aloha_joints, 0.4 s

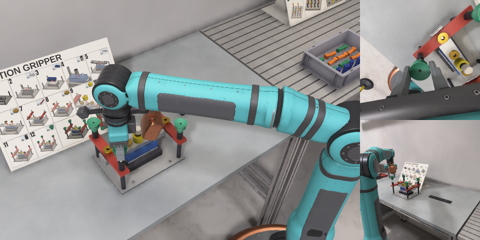R joints -42 -5 97 0 88 160, 467 369 185, 0 0 -100, 88 -47 0, 38. Base. Camera -172 697 1031, 54 -45 -72, -60 -80 4
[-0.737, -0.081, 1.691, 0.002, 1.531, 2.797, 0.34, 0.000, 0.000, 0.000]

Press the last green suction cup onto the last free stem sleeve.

[-0.735, -0.083, 1.694, 0.002, 1.530, 2.795, 0.21, 0.000, 0.000, 0.000]
